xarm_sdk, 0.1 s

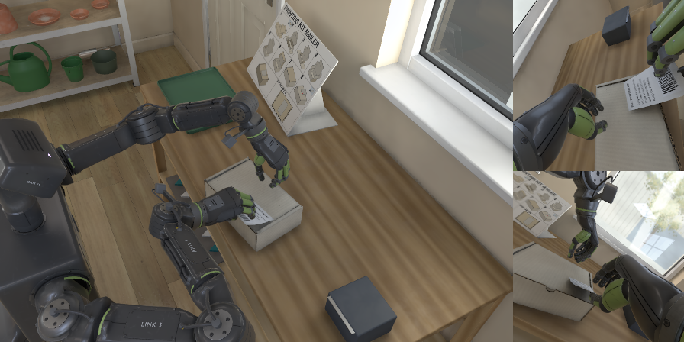R 472 -88 944, 54 7 -84, 84 3 55, 19, tips 15 28 124, 21 62 125, 3 62 125, -13 63 121, -28 65 109. L 597 -7 923, -6 8 -99, -57 82 10, 18, tips 15 -31 124, 21 -65 126, 4 -63 125, -13 -62 122, -28 -65 109. Base. Camera 138 -763 1843, 34 62 -71, 88 -47 2
right.set_servo_cartesian([471.8, -88.0, 943.9, 146.8, -2.5, 93.8])
right.set_gripper_position(169)
right.move_thumb(15.2, 27.7, 124.0)
right.move_index(20.9, 61.9, 125.1)
right.move_middle(3.5, 61.6, 125.2)
right.move_ring(-12.7, 62.5, 121.2)
right.move_little(-27.9, 64.8, 109.2)
left.set_servo_cartesian([596.7, -7.5, 922.8, 174.1, -0.2, -145.2])
left.set_gripper_position(155)
left.move_thumb(14.8, -31.3, 124.1)
left.move_index(20.8, -65.0, 125.7)
left.move_middle(4.0, -62.5, 125.3)
left.move_ring(-12.8, -62.3, 121.8)
left.move_little(-27.7, -64.9, 109.5)
base.move(0.0, 0.0, 0.0)

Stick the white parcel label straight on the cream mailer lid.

right.set_servo_cartesian([461.6, -106.9, 951.4, 155.5, -0.6, 94.8])
right.set_gripper_position(159)
right.move_thumb(14.8, 29.0, 124.0)
right.move_middle(3.5, 61.6, 124.9)
right.move_ring(-12.6, 62.3, 121.2)
right.move_little(-27.8, 64.1, 109.1)
left.set_servo_cartesian([563.9, -9.4, 920.0, 174.1, -0.3, -145.1])
left.set_gripper_position(149)
left.move_thumb(14.9, -31.9, 124.2)
left.move_index(20.8, -62.9, 125.0)
left.move_middle(4.0, -62.5, 125.6)
left.move_little(-27.7, -64.8, 109.5)
base.move(0.0, 0.1, 0.0)
